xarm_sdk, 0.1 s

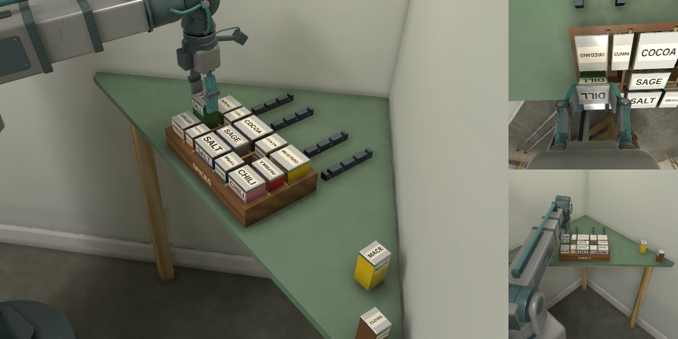R 549 335 111, 0 0 -100, 69 -72 0, 49. Camera 782 -543 711, -11 74 -66, 99 14 0
arm.set_servo_cartesian([549.0, 335.0, 111.4, 180.0, -0.1, 43.8])
arm.set_gripper_position(433)

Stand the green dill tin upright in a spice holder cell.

arm.set_servo_cartesian([548.9, 335.0, 108.1, 180.0, -0.1, 43.8])
arm.set_gripper_position(347)
